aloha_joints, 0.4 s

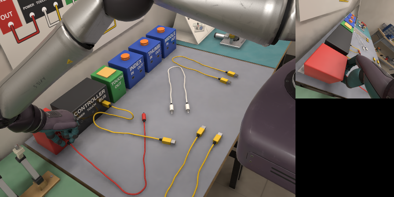R joints -24 82 32 50 120 -86 -29, 577 263 849, 3 2 -100, -1 -100 -2, 9, tips 15 36 124, 25 61 126, 7 60 126, -10 42 56, -22 41 51. Torso joints 788. Base. Camera 43 451 1394, 55 -54 -64, -75 -66 -8
[-0.412, 1.429, 0.553, 0.872, 2.086, -1.497, -0.507, 0.10, 0.015, 0.036, 0.124, 0.025, 0.061, 0.126, 0.007, 0.060, 0.126, -0.010, 0.042, 0.056, -0.022, 0.041, 0.051, 0.788, 0.000, 0.000, 0.000]

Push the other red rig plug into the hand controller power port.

[-0.412, 1.430, 0.553, 0.872, 2.086, -1.496, -0.507, 0.27, 0.015, 0.027, 0.124, 0.024, 0.068, 0.126, 0.007, 0.068, 0.125, -0.010, 0.041, 0.062, -0.022, 0.039, 0.056, 0.788, 0.000, 0.000, 0.000]
